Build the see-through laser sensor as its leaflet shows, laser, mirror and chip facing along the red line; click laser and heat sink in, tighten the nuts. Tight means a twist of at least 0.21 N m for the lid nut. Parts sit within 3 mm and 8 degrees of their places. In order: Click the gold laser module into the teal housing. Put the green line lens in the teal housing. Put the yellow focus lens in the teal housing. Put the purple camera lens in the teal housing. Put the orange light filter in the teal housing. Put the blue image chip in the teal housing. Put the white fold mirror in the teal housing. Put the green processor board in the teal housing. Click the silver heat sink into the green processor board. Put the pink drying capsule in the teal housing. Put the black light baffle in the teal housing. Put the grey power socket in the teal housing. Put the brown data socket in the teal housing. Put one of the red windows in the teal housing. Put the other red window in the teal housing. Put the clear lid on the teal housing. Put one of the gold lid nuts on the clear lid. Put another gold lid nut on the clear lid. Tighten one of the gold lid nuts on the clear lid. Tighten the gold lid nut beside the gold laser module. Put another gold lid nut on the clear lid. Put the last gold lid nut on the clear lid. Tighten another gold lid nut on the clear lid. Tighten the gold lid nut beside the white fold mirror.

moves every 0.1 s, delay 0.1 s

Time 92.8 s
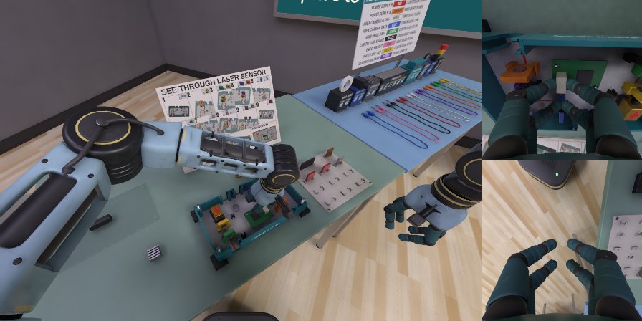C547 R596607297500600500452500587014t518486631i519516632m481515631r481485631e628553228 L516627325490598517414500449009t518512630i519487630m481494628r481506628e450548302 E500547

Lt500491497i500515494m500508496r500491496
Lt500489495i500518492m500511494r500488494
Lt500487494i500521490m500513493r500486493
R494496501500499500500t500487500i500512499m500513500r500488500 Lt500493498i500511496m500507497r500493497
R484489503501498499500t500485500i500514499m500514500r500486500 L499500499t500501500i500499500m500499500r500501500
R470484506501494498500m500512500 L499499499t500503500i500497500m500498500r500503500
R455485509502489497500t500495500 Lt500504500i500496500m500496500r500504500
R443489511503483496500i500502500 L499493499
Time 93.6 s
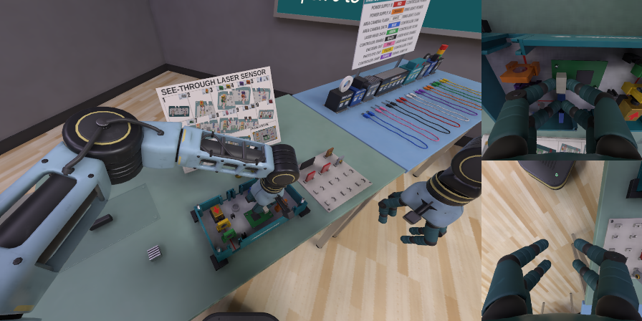C547 R592604298501600501450500586039t518472631i519527631m481527631r481473631e628553231 L516627325490598517414500449012t518513630i519485630m481492628r481507628e450548302 E500547

R436494513505478495500 L499482499i500499500
R433497513506474494500e487485564 L494473498t500501500m500496501r500505501
R432499513507472494500 L484470495500499500500t500502501m500494502r500507502
R432500513508470494500 L471472492499498500500i500499501m500494503r500507503e469478499
R432501513508469495500 L456476489498496499500t500502501m500495502r500505502
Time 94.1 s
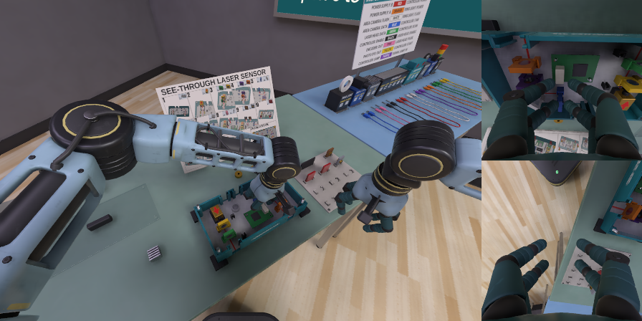C547 R567602304507599508426500568042t518471631i519529631m481529631r481471631e625548255 L515620324490598518414500449017t518516630i519483630m481487629r481513629e448544302 E500547

R432502513509468496500 L445479486498495499500r500503501
R432503513510467497500e461490555 L437482484497494499500
R432504513510467498500e458492550 L434485483497492499500r500502500
R433505513511468498500e456492545 L433487482496491499500m500499500
R434506513510469499500 L432488482496491498500
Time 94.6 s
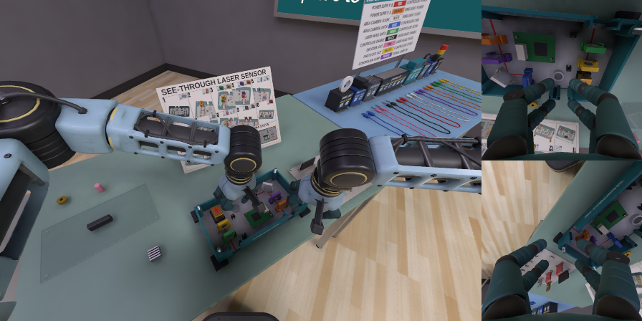C548 R543603309508597522406500534042t518471631i519529631m481529631r481471631e610543280 L497612320491598515417501444020t518518631i519482631m481483631r481517631e426537299 E500547

R434507514510470500500 L432489482496491498500
R434508514509472501500 L432490482496490498500e435500461
R435510513509474502500 L432491482496489498500e439502455
R440511512508478502500 L432491482496489498500
R448512511506483502500 L433492482496490498500
